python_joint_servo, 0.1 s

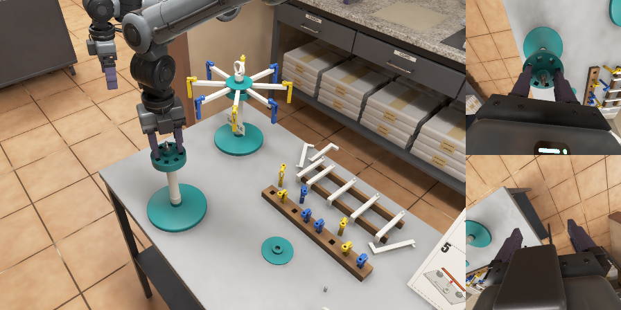R joints 29 -2 -3 74 -2 -98 6, 608 -210 1024, 9 0 -100, 0 -100 0, 94. L joints 91 22 -121 79 -60 6 -125, 536 170 1023, -1 0 -100, -100 6 1, 46. Torso joints 699. Base. Camera 643 820 1594, -28 -68 -68, -92 39 0
right.servo_j([0.502, -0.027, -0.057, 1.297, -0.035, -1.706, 0.097])
right.gripper.move(0.094)
left.servo_j([1.583, 0.388, -2.119, 1.387, -1.039, 0.110, -2.174])
left.gripper.move(0.046)
torso.move(0.699)
base.move(0.000, 0.000, 0.000)

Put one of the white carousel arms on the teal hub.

left.servo_j([1.620, 0.404, -2.105, 1.422, -1.069, 0.121, -2.162])
